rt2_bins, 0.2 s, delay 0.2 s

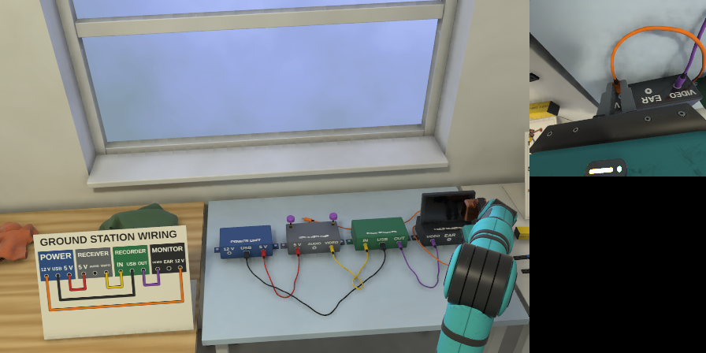R 820 6 38, 39 20 -90, -47 88 0, 11. Camera -576 39 1253, 72 36 -59, 42 -91 -3

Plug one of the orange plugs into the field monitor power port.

0 132 130 128 128 128 128 255
